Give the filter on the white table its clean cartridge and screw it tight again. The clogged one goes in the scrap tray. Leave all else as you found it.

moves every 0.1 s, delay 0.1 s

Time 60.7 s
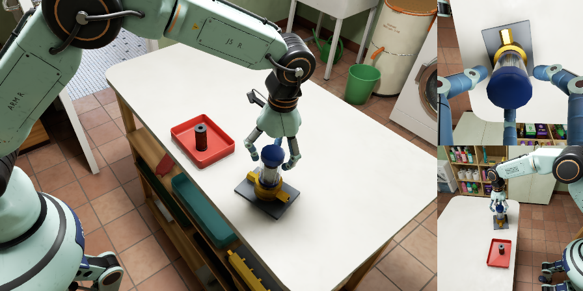C545 R532641383500600500597500524065t500460646i535520646m465520646e452548368

R500500500500442500500
R500500500500442500500
R500500500500443501500
R500500500500443501500
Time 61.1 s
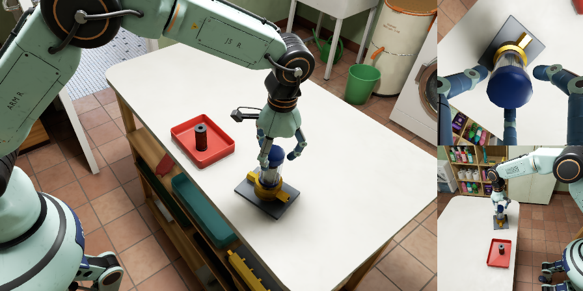C545 R532641383500600500545500589065t500460646i535520646m465520646e452547368

R500500500501443500500
R500500500501443500500
R500500500500443500500
R500500500500442500500
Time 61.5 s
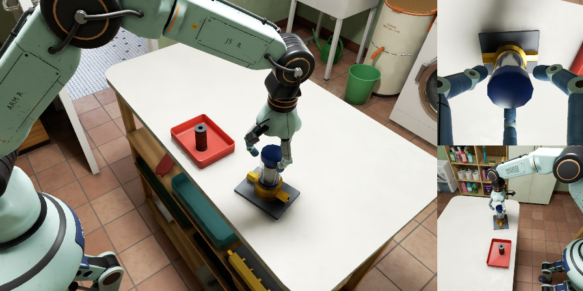C545 R532641383500600500462500592065t500460646i535520646m465520646e452547368

R500500500501443500500
R500500500501446501500
R500500500500466500500
hold
